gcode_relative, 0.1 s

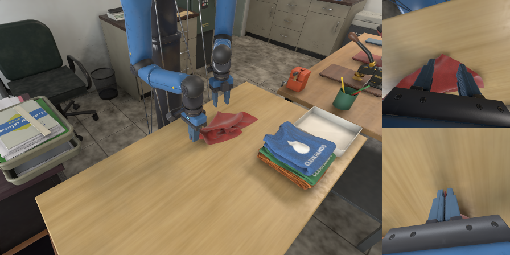R 347 -212 51, 4 0 -100, -100 8 -4, 6. L 266 27 64, 10 0 -100, 39 92 4, 46. Base. Camera 801 -631 650, -56 50 -66, 66 75 0

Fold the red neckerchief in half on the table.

T1 G91 G1 X0.0 Y0.0 Z0.0 A0.0 B0.0 C0.0 S1.8
T2 G91 G1 X2.8 Y-2.4 Z-11.4 A0.0 B1.6 C2.5 S49.1
